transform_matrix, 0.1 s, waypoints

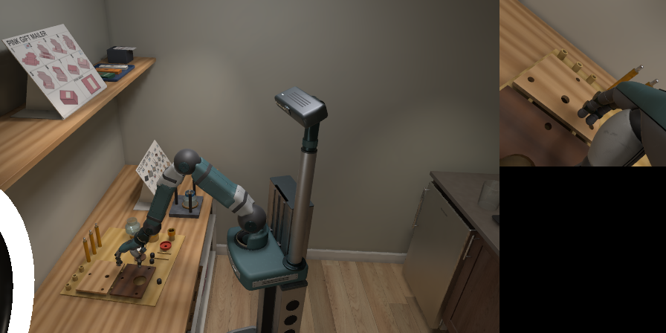R 553 -193 91, 2 4 -100, 89 -45 0, 75, tips 15 2 124, 24 91 126, 7 92 126. Base. Camera 454 1134 1252, -28 -84 -47, -96 29 4
matrix: 0.446 0.895 0.016 0.553 0.894 -0.446 0.040 -0.193 0.043 -0.004 -0.999 0.091; gripper: 0.075; thumb: 0.015 0.002 0.124; index: 0.024 0.091 0.126; middle: 0.007 0.092 0.126
base: 0.000 0.000 0.000

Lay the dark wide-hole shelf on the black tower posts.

matrix: 0.395 0.919 0.014 0.573 0.918 -0.395 0.040 -0.167 0.043 -0.003 -0.999 0.067; index: 0.024 0.092 0.126
